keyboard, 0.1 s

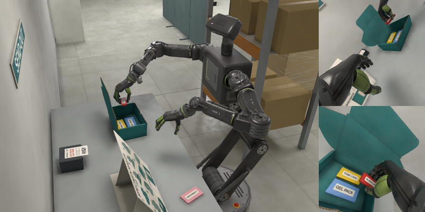R -226 963 1609, -3 100 0, -97 -3 -24, 29, tips 14 21 125, 21 65 125, 4 65 125, -12 64 122, -27 62 109. L 31 948 1300, -23 97 -5, 94 21 -26, 73, tips 15 -3 125, 21 -90 126, 4 -91 125, -13 -91 121, -28 -93 108. Base. Camera 1119, -1 53 85, 100 1 0

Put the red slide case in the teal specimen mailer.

R> d5 f10 s17 q1 x15
